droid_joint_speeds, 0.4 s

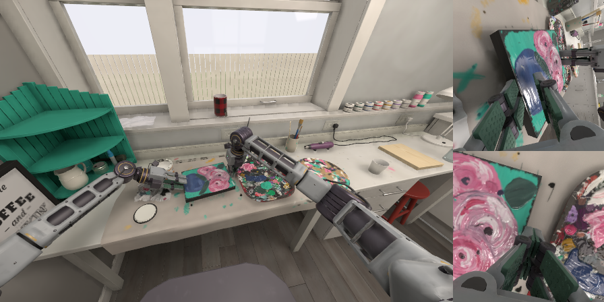R joints 56 28 -51 82 -123 92 30, 679 -143 59, 16 14 -98, 17 -98 -11, 0. L joints 49 45 -55 86 -68 57 -155, 644 107 67, 13 -84 -53, 8 -53 85, 27. Torso joints 255. Camera 114 -15 598, 81 -15 -57, -18 -98 0

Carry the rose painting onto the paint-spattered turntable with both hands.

[0.06, 0.00, 0.02, 0.03, 0.04, 0.08, 0.02, 1.00, 0.06, 0.02, 0.02, 0.05, 0.00, 0.04, 0.09, 0.78, 0.000]
